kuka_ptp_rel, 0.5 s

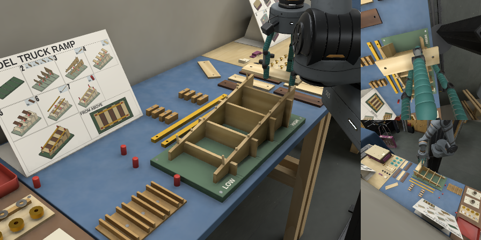R joints -15 107 21 122 -14 39 0, 187 -279 163, -4 -5 -100, -99 15 4, 75. Torso joints 830. Base. Camera 487 691 572, -1 -87 -50, -100 1 0

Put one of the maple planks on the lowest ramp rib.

PTP_REL {A1 -19.87, A2 -3.06, A3 0.11, A4 8.78, A5 -6.24, A6 -10.04, A7 34.56}
GRIP(65.8)
